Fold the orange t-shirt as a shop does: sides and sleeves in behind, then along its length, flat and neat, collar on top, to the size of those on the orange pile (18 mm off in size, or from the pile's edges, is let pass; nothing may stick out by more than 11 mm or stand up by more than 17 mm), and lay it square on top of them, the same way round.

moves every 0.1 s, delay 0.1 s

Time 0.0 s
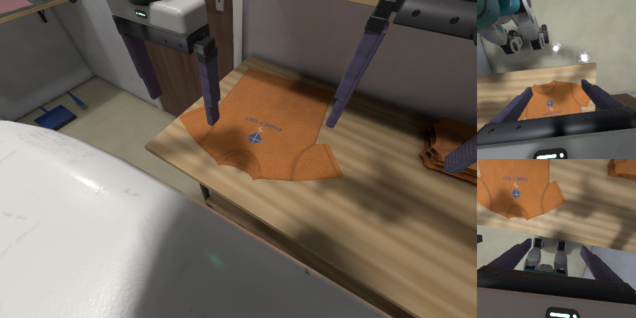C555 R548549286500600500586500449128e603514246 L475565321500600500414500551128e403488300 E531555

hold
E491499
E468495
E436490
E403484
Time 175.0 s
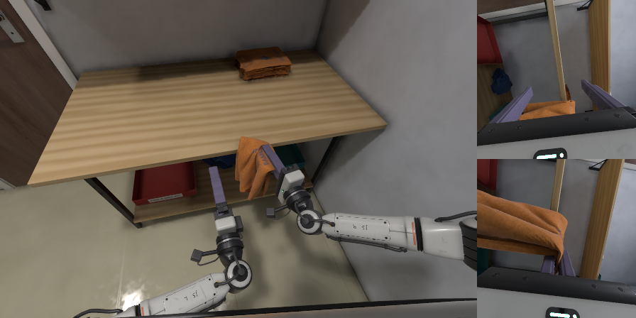C552 R522625356463500593500400500008e604583267 L482634330475500597500400500128e436610233 E497552

R492498492499502500500 L486502489
R490498491500502501500 L484502488500500499500
R490498490500503501500 L483503488
R490499488500503500500e493505500 L483503489
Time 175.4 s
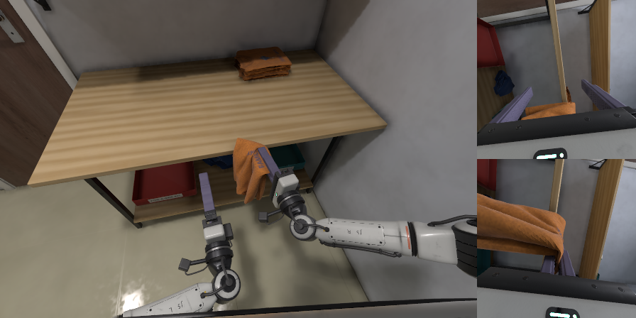C552 R518624352466500594500400500008e602585266 L476635325475501597499400501128e429610230 E497552

R489499487500503500500 L483503490
R489498487500503500500 L483503490
R490499486500503500500 L484503491
R490499487500503500500 L485503492
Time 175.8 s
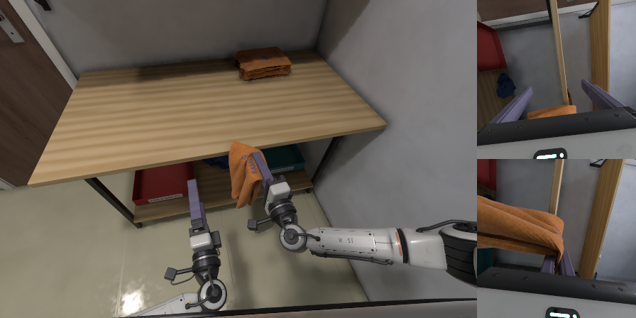C552 R514624347471500596500400500008e599588265 L468637320475501597499400500128e422609226 E497552

R491499488 L486503494
R492498489500502500500 L488502495
R494499490 L491501496
L495501497
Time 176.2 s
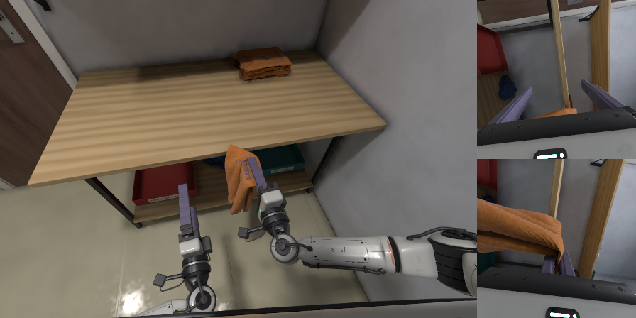C552 R510624341474501597500400501008e595592264 L463638317475501597499400500128e417608224 E497552

R499500499
L500500500
hold
hold
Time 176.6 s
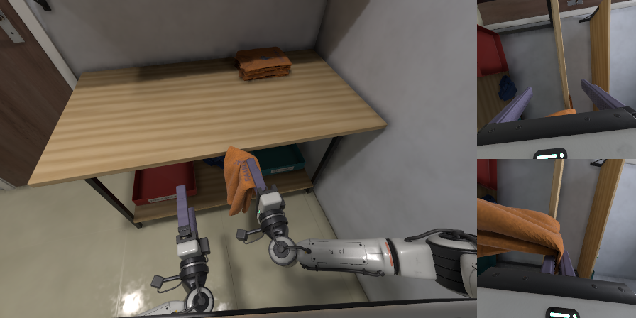C552 R510624341474500597500400500008e595592263 L462638317475501597499400500128e416607223 E497552

hold
hold
L500500501
hold
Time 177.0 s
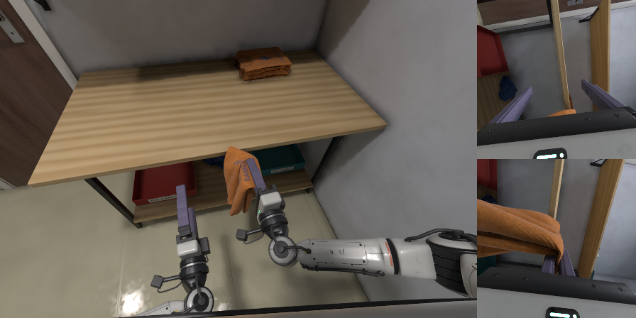C552 R510624341474500597500400500008e595592263 L462638317475500597499400500128e416607223 E497552

hold
hold
hold
hold
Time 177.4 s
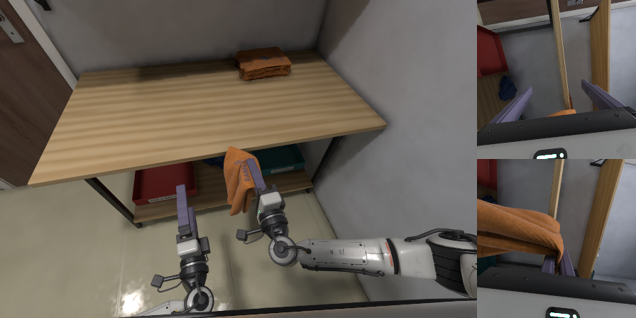C552 R510624341474500597500400500008e595592263 L462638317475500597499400500128e416607223 E497552

hold
hold
hold
hold
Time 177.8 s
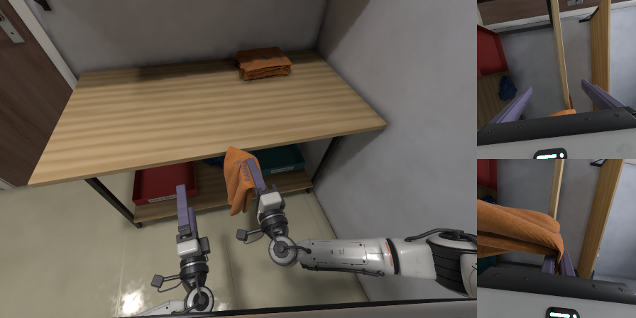C552 R510624341474500597500400500008e595592263 L462638317475500597499400500128e416607223 E497552

hold
hold
R501498498501501496500
R502495497503501492500
R502494497503500490500
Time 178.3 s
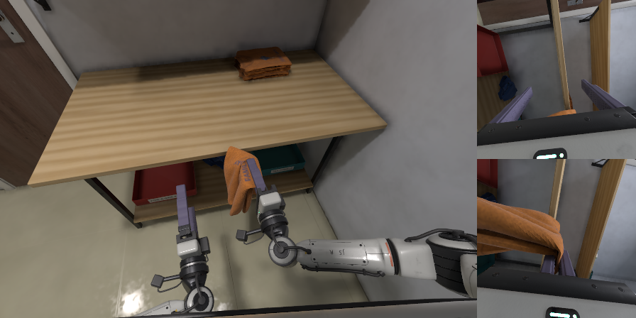C552 R510623340475500597496400499008e595592263 L462638317475500597499400500128e416607223 E497552

R502494497503500489500
R503494497503500488500
R503493497504500488500e505494504
R503492497504500487500
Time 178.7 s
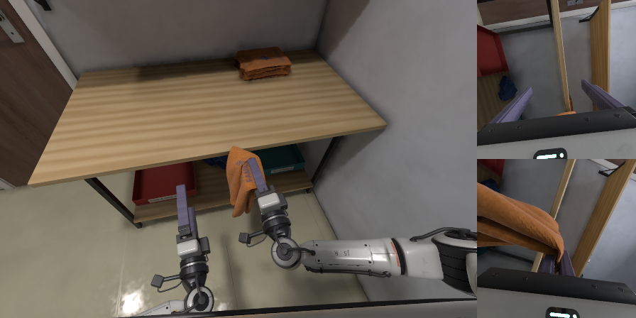C552 R511620339475500597479402495008e597591263 L462638317475500597499400500128e416607223 E497552

R503492497504500487500
R504492497504501486500
R504491497504501486500
R503491497504500485500
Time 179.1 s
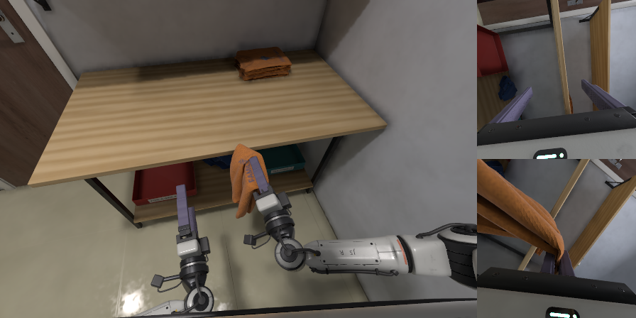C552 R513617337475500597459409489008e598589265 L462638317475500597499400500128e416607223 E497552

R503491498505500484500
R503491498505500483500
R503490498505500483500e505492506
R504490498505500483500e505491507
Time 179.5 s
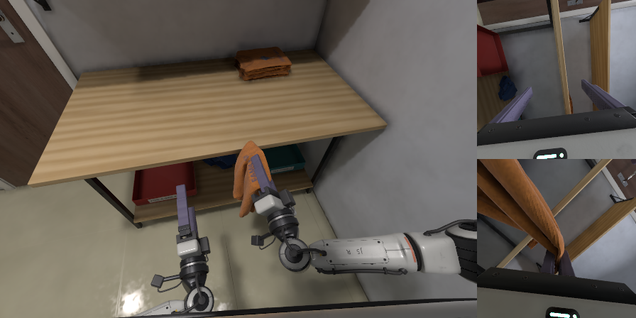C552 R514613336475499597438423483008e601587265 L462638317475500597499400500128e416607223 E497552

R503490498504500483500
R503490498504500483500
R504490499505500483500
R503489499505500483500
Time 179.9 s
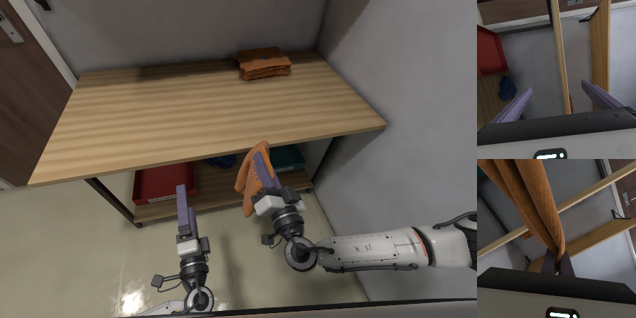C552 R516608335475499597421443479008e603583268 L462638317475500597499400500128e416607223 E497552

R503490498505500484500
R503490499504500484500
R503490499504500484500
R503491499504500485500e503491506
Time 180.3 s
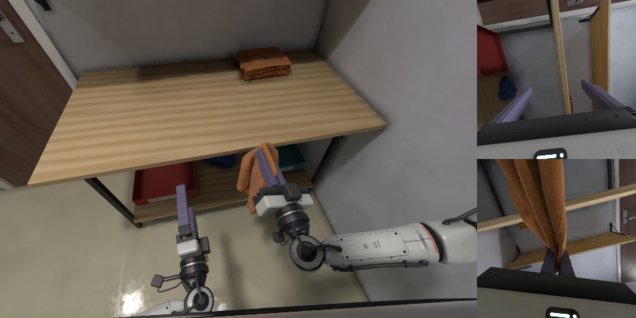C552 R517604335475499597409466476008e605580269 L462638317475500597499400500128e416607223 E497552

R503491500504500486500
R503491500504500487500
R502492500504500487500
R502492500503500488500
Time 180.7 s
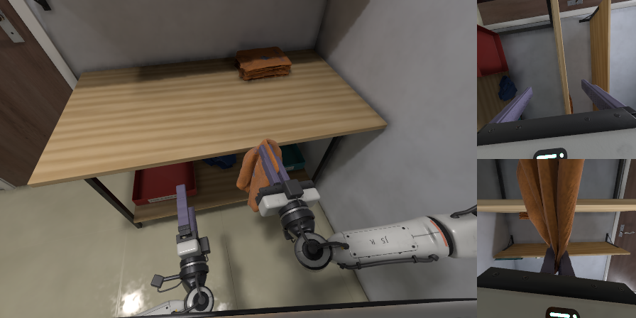C552 R518600335474499597404487474008e607576271 L462638317475500597499400500128e416607223 E497552

R502493500503500490500
R501496499502500493500
hold
hold
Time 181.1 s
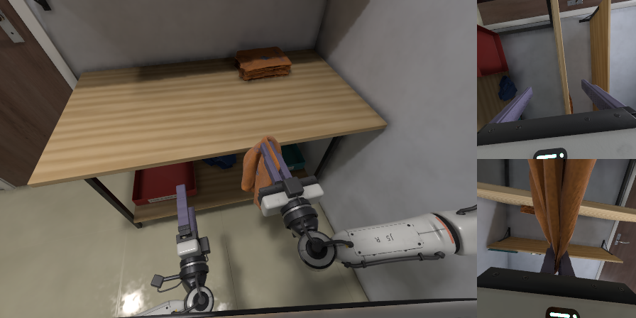C552 R519598334474499597403500474008e608574272 L462638317475500597499400500128e416607223 E497552

hold
hold
hold
hold
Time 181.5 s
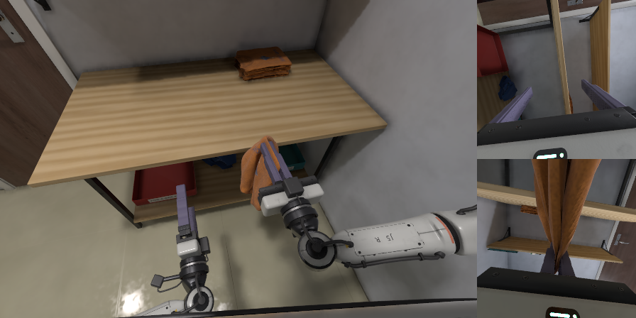C552 R519598334474499597403500474008e608574272 L462638317475500597499400500128e416607223 E497552

hold
hold
hold
hold
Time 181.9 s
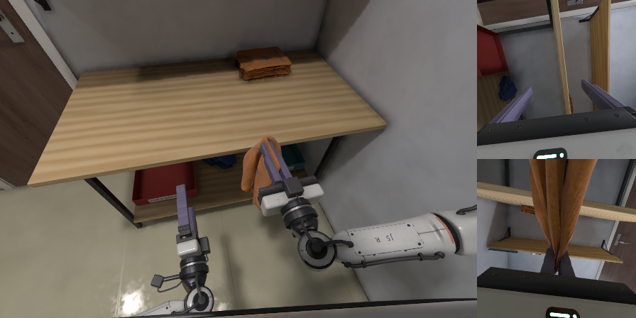C552 R519598334474499597403500474008e608574272 L462638317475500597499400500128e416607223 E497552

hold
hold
hold
hold
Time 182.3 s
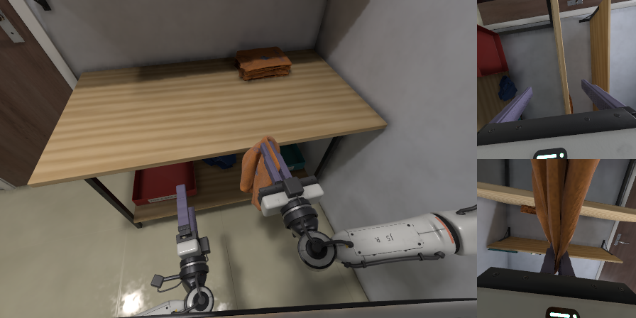C552 R519598334474499597403500474008e608574272 L462638317475500597499400500128e416607223 E497552

hold
hold
hold
hold
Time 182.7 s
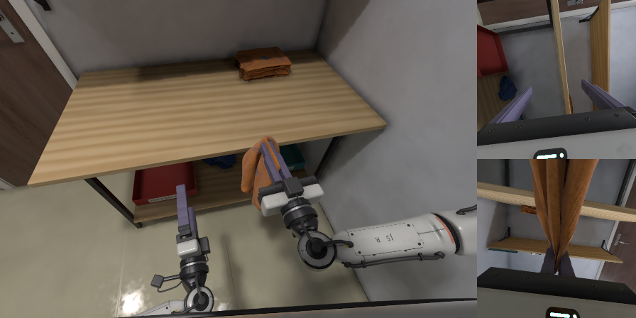C552 R519598334474499597403500474008e608574272 L462638317475500597499400500128e416607223 E497552

hold
hold
hold
hold
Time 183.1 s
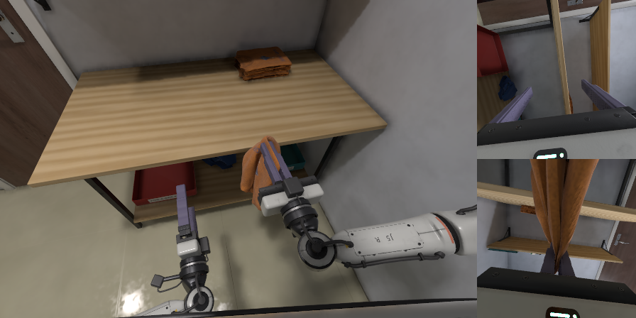C552 R519598334474499597403500474008e608574272 L462638317475500597499400500128e416607223 E497552

hold
hold
hold
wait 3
R500492501499501500500
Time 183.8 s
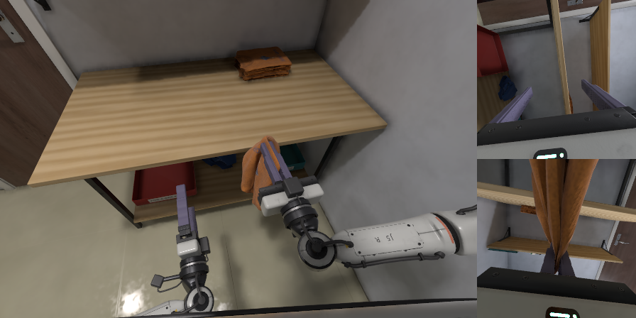C552 R519598334474499597403500474008e608574272 L462638317475500597499400500128e416607223 E497552

R500484501498502499500
R501480501497502499500
R501479502496503499500
R501477503496503499500e498490509
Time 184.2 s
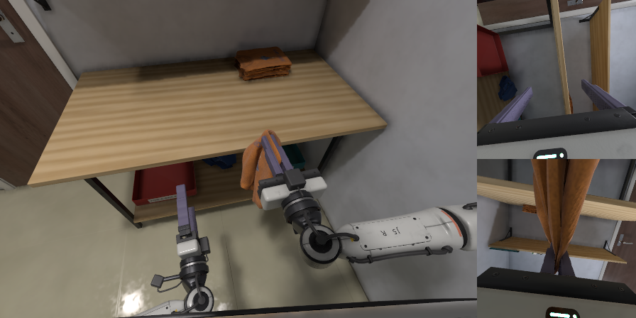C552 R519591335477503597403499477008e608573273 L462638317475500597499400500128e416607223 E497552

R501475504496503499500e497488511
R501475504496504499500
R500474505495504499500
R500474506495504499500
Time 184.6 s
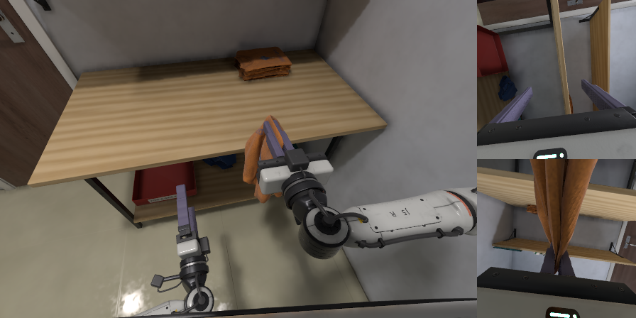C552 R520580337482510598402499482008e607569277 L462638317475500597499400500128e416607223 E497552

R500474507495504499500
R501475509494505499500
R500477510494505499500
R500480510494505499500
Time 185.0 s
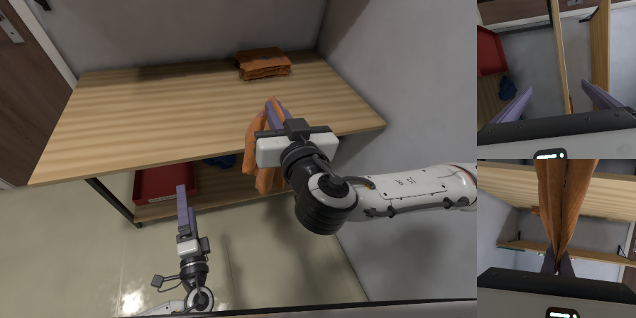C552 R520569340488519597401499488008e603564283 L462638317475500597499400500128e416607223 E497552

R500482511494505499500
R500483514493505499500
R499484516493505500500
R499485519493505501500
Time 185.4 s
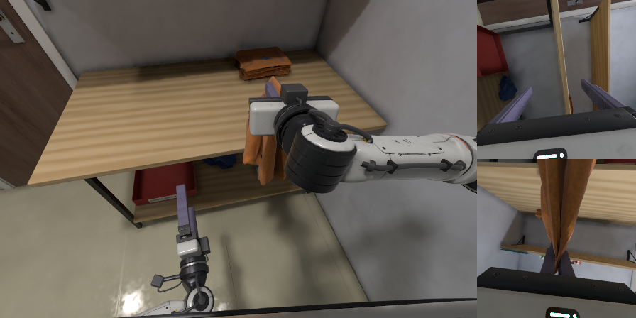C552 R520561346496529596400499496008e596559289 L462638317475500597499400500128e416607223 E497552

R498486521493505500500
R497487524493505500500
R496488526494505500500
R496489527494505500500
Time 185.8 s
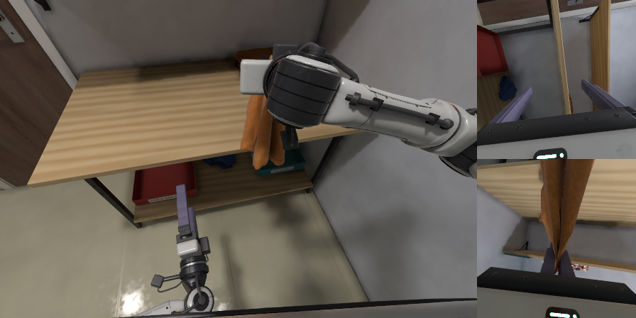C552 R519556356503539592400499503008e589553294 L462638317475500597499400500128e416607223 E497552

R497490527494505501500
R496491528495504501500
R496493528495504500500
R496495527495504500500
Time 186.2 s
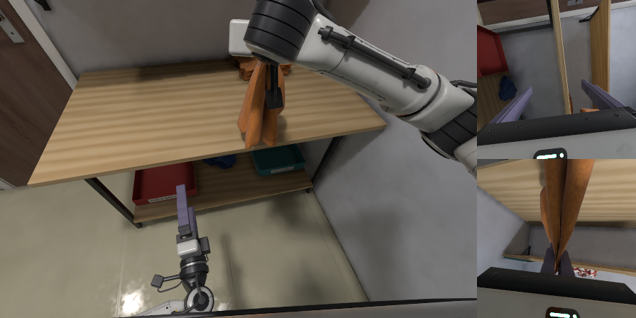C552 R517552368508548587401499510008e581548298 L462638317475500597499400500128e416607223 E497552

R496496526495504500500
R496497525496503500500
R496498523497503500500
R497499521497503500500
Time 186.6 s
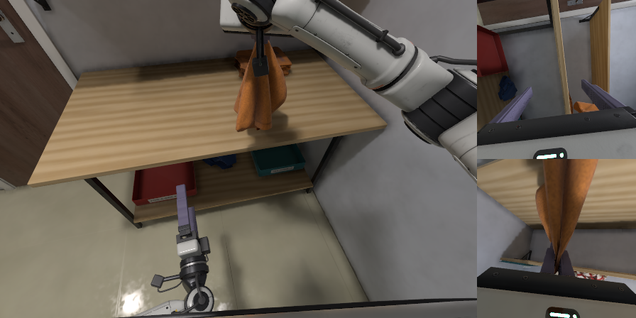C552 R515550379513554583401500516008e573543300 L462638317475501597499400500128e416607223 E497552

R497499518498502500500
R498500510499501501500
R500499503
R501499500
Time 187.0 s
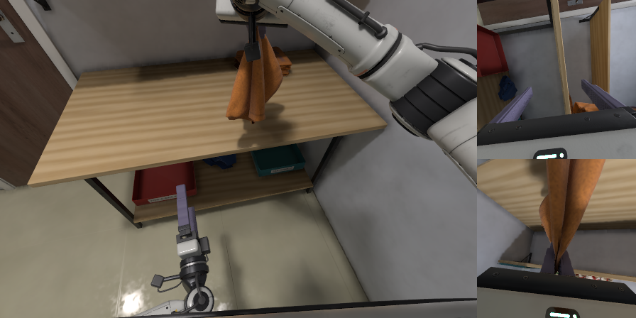C552 R514550385515557581402500518008e567540301 L462638317475501597499400500128e416607223 E497552

hold
hold
R500500500
hold
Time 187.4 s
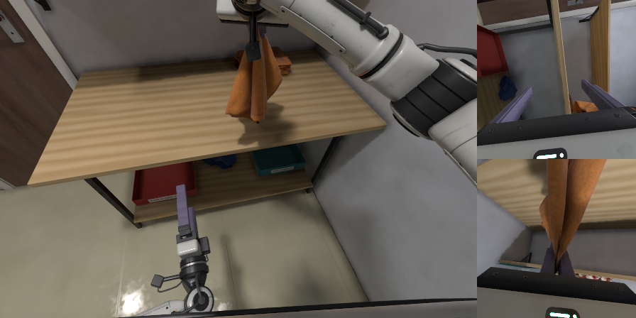C552 R514550385514557581402499518008e567540301 L462638317475500597499400500128e416607223 E497552

hold
hold
hold
hold
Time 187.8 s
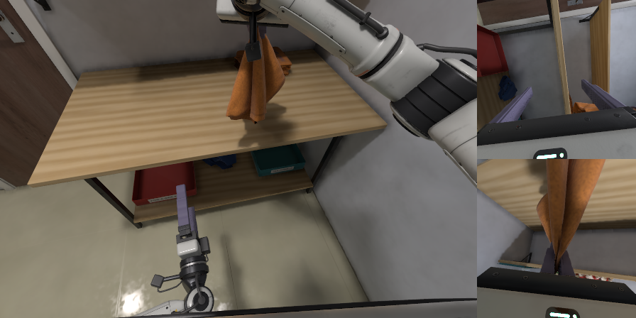C552 R514550385514557581402499518008e567540301 L462638317475500597499400500128e416607223 E497552

hold
hold
hold
hold
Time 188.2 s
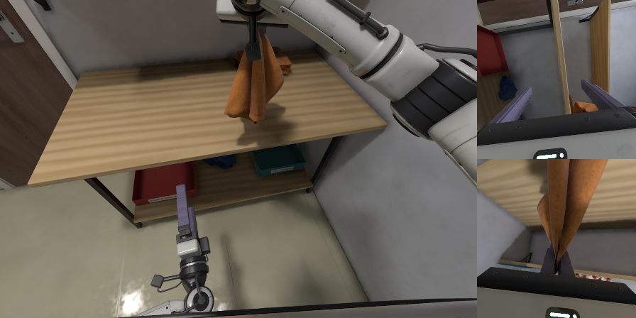C552 R514550385514557581402499518008e567540301 L462638317475500597499400500128e416607223 E497552

hold
hold
hold
hold
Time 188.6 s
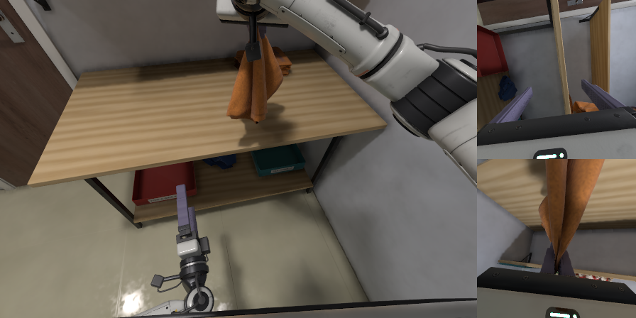C552 R514550385514557581402499518008e567540301 L462638317475500597499400500128e416607223 E497552

hold
hold
hold
hold
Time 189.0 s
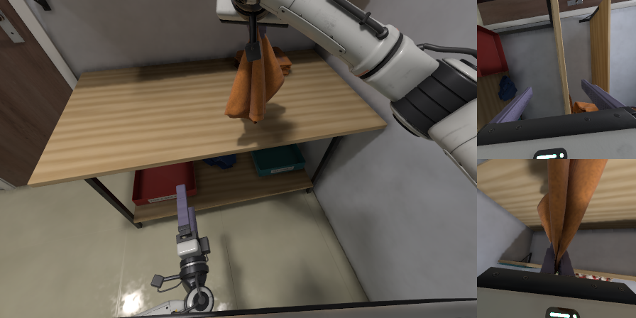C552 R514550385514557581402499518008e567540301 L462638317475500597499400500128e416607223 E497552

hold
hold
hold
hold
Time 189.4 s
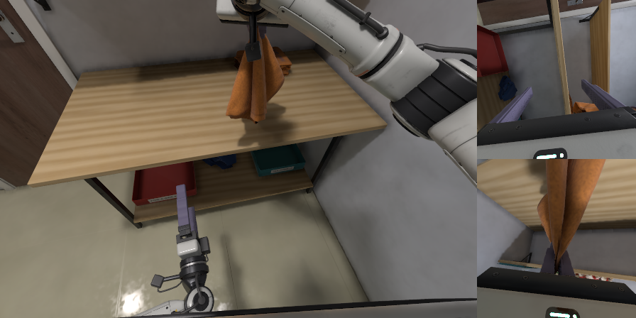C552 R514550385514557581402499518008e567540301 L462638317475500597499400500128e416607223 E497552

hold
hold
hold
hold
R497500498499499499500 L495494501498501503460
